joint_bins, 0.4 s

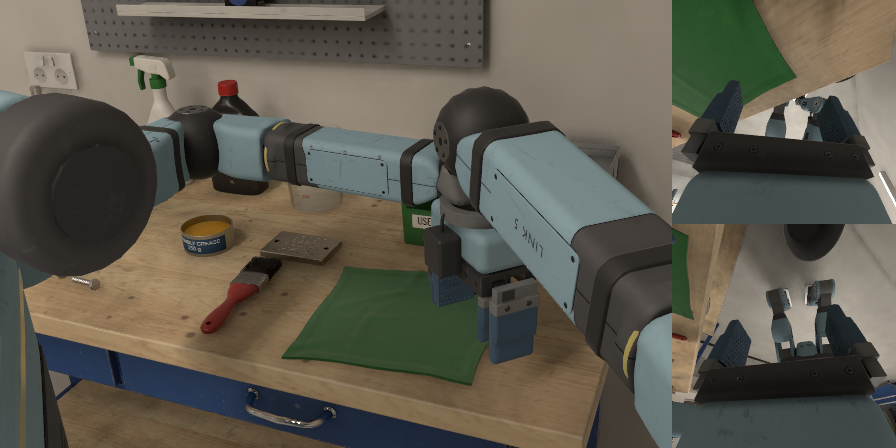R joints 98 10 -82 95 -81 98 -94, 508 52 1138, 0 0 -100, 0 -100 0, 94. L joints 86 46 -87 99 87 -90 59, 611 270 998, 0 0 -100, 10 -99 0, 94. Torso joints 274. Camera 199 -507 1536, 28 86 -43, 94 -34 -7

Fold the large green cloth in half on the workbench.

128 128 128 128 128 128 128 255 123 128 127 129 124 132 128 146 128
